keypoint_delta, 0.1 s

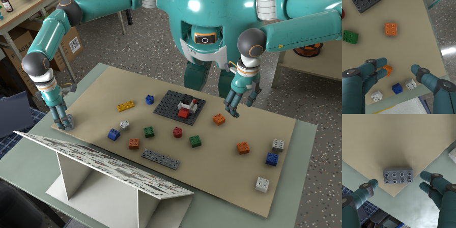R -443 728 664, 0 100 0, 31 0 -95, 78, tips 0 -48 145, 12 47 147, -12 47 147. L 167 657 596, 0 100 0, 84 0 54, 44, tips 0 31 146, 12 -30 147, -12 -30 147. Base. Camera 784, -6 75 66, 100 8 0

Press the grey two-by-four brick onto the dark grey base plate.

R500502500499500504501500496t500501500i500500500m500499500 L500500500504500503497500498t500500500i500500500m500500500 B500500500
